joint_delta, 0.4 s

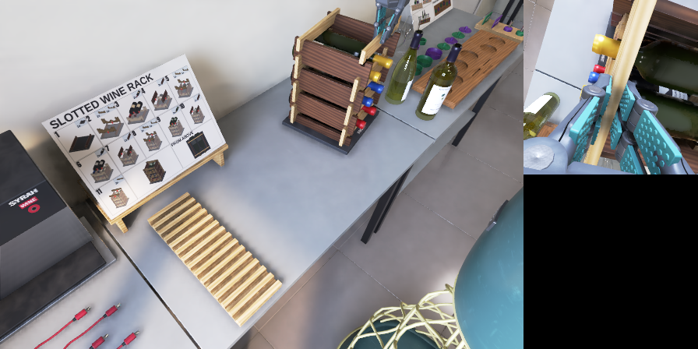R joints 135 66 43 107 -75 -80 -64, 674 -458 1191, 1 0 -100, 99 12 1, 11. Torso joints 796. Base. Camera 276 491 1708, 43 -46 -77, -73 -68 0

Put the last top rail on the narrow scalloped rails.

R495501495503495511501489 B500500500
